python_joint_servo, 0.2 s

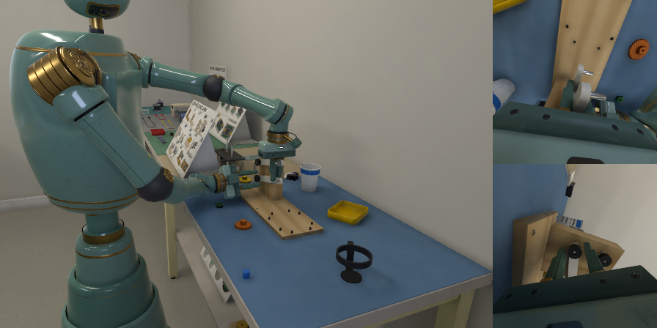R joints 37 -4 -87 65 -49 -66 5, 494 135 66, 94 34 0, -19 51 84, 34. L joints 83 5 -94 55 113 -96 10, 551 35 106, 0 0 -100, -94 -34 1, 8. Torso joints 412. Base. Camera 398 -1022 486, 5 95 -30, 100 -5 2
right.servo_j([0.639, -0.064, -1.511, 1.126, -0.858, -1.159, 0.093])
right.gripper.move(0.034)
left.servo_j([1.446, 0.083, -1.639, 0.962, 1.968, -1.668, 0.170])
left.gripper.move(0.008)
torso.move(0.412)
base.move(0.000, 0.000, 0.000)

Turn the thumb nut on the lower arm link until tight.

right.servo_j([0.680, -0.060, -1.580, 1.128, -0.790, -1.211, -0.332])
left.servo_j([1.447, 0.083, -1.640, 0.962, 1.970, -1.670, 0.172])
left.gripper.move(0.007)
